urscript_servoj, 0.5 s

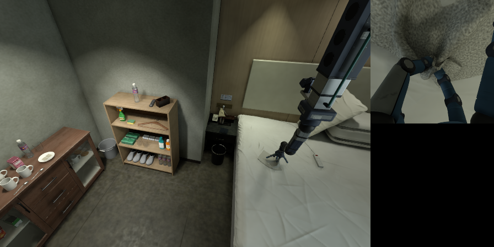R joints 14 6 62 1 -68 -5, 294 -77 26, 0 -1 -100, 98 -18 0, 5, tips 0 -9 148, 108 0 135, 0 11 148, -108 0 135. Torso joints 474. Base. Camera -1165 757 1529, 79 13 -60, 16 -99 0
servoj([0.2492, 0.1066, 1.0775, 0.0123, -1.1816, -0.0787])
rq_move(247)
set_thumb([0.000, -0.009, 0.148])
set_index([0.108, 0.000, 0.135])
set_middle([0.000, 0.011, 0.148])
set_ring([-0.108, 0.000, 0.135])
set_torso([0.474])
set_base([0.000, 0.000, 0.0000])

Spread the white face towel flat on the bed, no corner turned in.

servoj([0.2669, 0.0955, 1.1487, 0.0143, -1.2418, -0.0987])
rq_move(255)
set_thumb([0.000, 0.021, 0.126])
set_index([0.099, 0.000, 0.142])
set_middle([0.000, -0.030, 0.115])
set_ring([-0.098, 0.000, 0.141])
